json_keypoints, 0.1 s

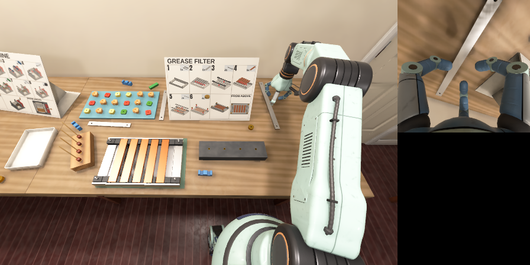R 646 -176 66, 0 0 -100, -4 100 0, 46, tips 0 -32 133, 26 16 132, -27 16 132. Base. Head 0 57. Camera 38 210 696, 54 0 -84, 0 -100 0
{"arm": {"points": [646.1, -176.3, 186.3, 646.7, -209.0, 66.2, 644.3, -142.6, 66.5], "thumb": [0.0, -31.7, 132.9], "index": [26.4, 15.8, 132.2], "middle": [-27.0, 15.7, 132.4]}, "base": [0.0, 0.0, 0.000], "head": [0.001, 1.002]}

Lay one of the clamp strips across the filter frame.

{"arm": {"points": [645.9, -175.3, 185.4, 647.1, -208.3, 65.4, 644.8, -141.9, 65.5], "thumb": [0.0, -31.3, 132.5], "index": [26.6, 16.0, 132.3], "middle": [-26.6, 16.1, 132.5]}, "base": [0.1, 0.0, 0.000]}
